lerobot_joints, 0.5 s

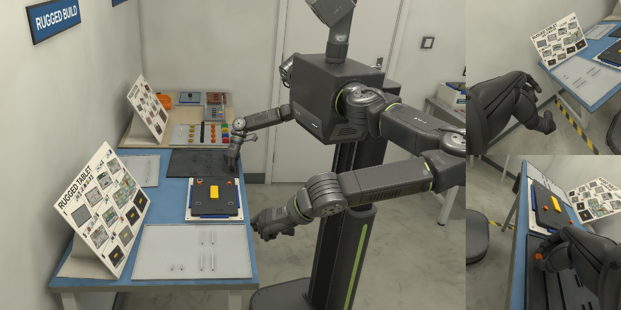R joints -39 32 29 89 89 -64 -89, 215 -431 20, 0 8 -100, 71 70 5, 9, tips 13 28 105, 20 51 106, 5 49 105, -8 34 49, -18 34 44. L joints 70 98 -83 112 -63 45 161, 401 373 307, -13 -28 -95, -91 42 0, 26, tips 13 -13 90, 13 -66 92, 6 -36 62, -8 -34 55, -18 -32 50. Torso joints 870. Base. Camera 729 1010 875, -30 -84 -46, -95 32 3
{"right_j1.pos": -39.0, "right_j2.pos": 31.6, "right_j3.pos": 28.8, "right_j4.pos": 88.6, "right_j5.pos": 89.1, "right_j6.pos": -64.3, "right_j7.pos": -89.0, "right_grip.pos": 11, "right_thumb_x.pos": 12.9, "right_thumb_y.pos": 28.5, "right_thumb_z.pos": 104.5, "right_index_x.pos": 19.6, "right_index_y.pos": 51.3, "right_index_z.pos": 105.5, "right_middle_x.pos": 5.0, "right_middle_y.pos": 48.7, "right_middle_z.pos": 105.3, "right_ring_x.pos": -8.1, "right_ring_y.pos": 33.7, "right_ring_z.pos": 48.9, "right_little_x.pos": -17.9, "right_little_y.pos": 33.5, "right_little_z.pos": 44.4, "left_j1.pos": 70.2, "left_j2.pos": 97.8, "left_j3.pos": -83.4, "left_j4.pos": 112.1, "left_j5.pos": -62.8, "left_j6.pos": 45.2, "left_j7.pos": 160.5, "left_grip.pos": 32, "left_thumb_x.pos": 12.9, "left_thumb_y.pos": -12.9, "left_thumb_z.pos": 90.2, "left_index_x.pos": 13.3, "left_index_y.pos": -65.8, "left_index_z.pos": 91.8, "left_middle_x.pos": 5.6, "left_middle_y.pos": -36.4, "left_middle_z.pos": 62.1, "left_ring_x.pos": -8.2, "left_ring_y.pos": -34.2, "left_ring_z.pos": 55.4, "left_little_x.pos": -17.9, "left_little_y.pos": -32.5, "left_little_z.pos": 49.9, "t1.pos": 870.5, "forward.pos": 0.0, "left.pos": 0.0, "turn_left.pos": 0.0}

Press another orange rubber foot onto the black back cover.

{"right_j1.pos": -42.3, "right_j2.pos": 32.7, "right_j3.pos": 31.0, "right_j4.pos": 96.9, "right_j5.pos": 88.3, "right_j6.pos": -65.1, "right_j7.pos": -82.2, "right_grip.pos": 0, "right_thumb_x.pos": 13.5, "right_thumb_y.pos": 38.4, "right_thumb_z.pos": 101.0, "right_index_x.pos": 18.7, "right_index_y.pos": 45.7, "right_index_z.pos": 104.0, "right_middle_x.pos": 5.1, "right_middle_y.pos": 44.1, "right_middle_z.pos": 103.1, "right_ring_x.pos": -8.1, "right_ring_y.pos": 34.7, "right_ring_z.pos": 47.9, "right_little_x.pos": -17.6, "right_little_y.pos": 33.7, "right_little_z.pos": 44.0, "left_j1.pos": 70.2, "left_j2.pos": 97.8, "left_j3.pos": -83.4, "left_j4.pos": 112.1, "left_j5.pos": -62.7, "left_j6.pos": 45.2, "left_j7.pos": 160.5, "left_grip.pos": 31, "left_thumb_x.pos": 12.8, "left_thumb_y.pos": -12.8, "left_thumb_z.pos": 90.1, "left_index_x.pos": 13.5, "left_index_y.pos": -65.1, "left_index_z.pos": 91.8, "left_middle_x.pos": 5.7, "left_middle_y.pos": -36.4, "left_middle_z.pos": 62.2, "left_ring_x.pos": -8.2, "left_ring_y.pos": -34.7, "left_ring_z.pos": 54.7, "left_little_x.pos": -18.1, "left_little_y.pos": -33.2, "left_little_z.pos": 49.4, "t1.pos": 870.5, "forward.pos": -0.1, "left.pos": 0.1, "turn_left.pos": 0.0}
